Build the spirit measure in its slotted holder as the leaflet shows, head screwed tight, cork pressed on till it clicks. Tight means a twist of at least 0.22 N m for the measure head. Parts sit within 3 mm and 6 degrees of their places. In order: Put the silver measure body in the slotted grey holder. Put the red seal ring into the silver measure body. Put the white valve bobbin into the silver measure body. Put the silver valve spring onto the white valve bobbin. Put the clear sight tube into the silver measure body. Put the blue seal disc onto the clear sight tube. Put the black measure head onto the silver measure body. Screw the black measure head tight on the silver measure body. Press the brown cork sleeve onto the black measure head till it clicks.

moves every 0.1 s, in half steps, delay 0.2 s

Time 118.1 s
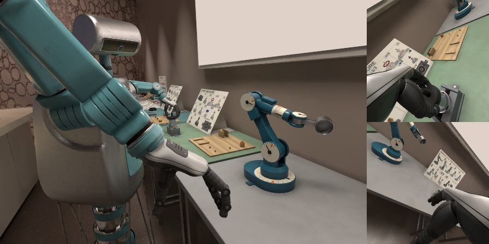C513 R498560336500600500600500498096t515488623i521606624m504606625e427459340 L476574606501600500402501518042t514483624i522426625m504426625e396512572

L498498500500522500500
L498500500500528500500
L500500500500530500500
L500500498500530502500
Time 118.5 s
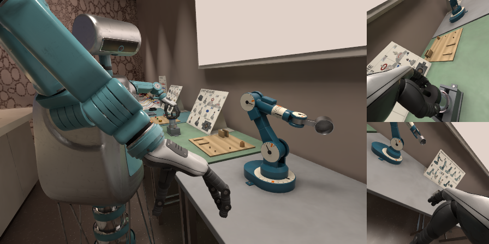C513 R498560336500600500600500498096t515488623i521606624m504606625e427459340 L476574606501600500404501528042t516483624i521425625m504426625e397513573

L500500498500530502500
L500500498500524500500
L500500500500518500500t495476494i500517496
L500500500500512502500
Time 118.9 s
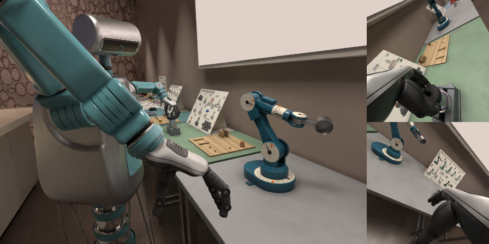C513 R498560336500600500600500498096t515488623i521606624m504606625e427459340 L476574606501600500411501546042t518483624i521425625m503427625e402515575

L500500500500496500500
Lt493476494
hold
hold
